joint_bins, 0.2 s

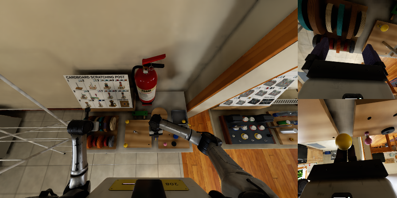R joints 21 20 -72 93 56 -98 61, 220 -52 57, -55 -5 -83, 10 -99 -1, 7. L joints -19 16 12 131 20 -105 2, 288 347 189, 14 1 -99, 1 -100 0, 94. Torso joints 498. Base. Head 0 69. Camera 216 0 873, 36 0 -93, 0 -100 0

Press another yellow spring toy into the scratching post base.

129 132 126 141 112 136 132 0 128 128 128 128 128 128 128 255 128 128 128 128 128 128
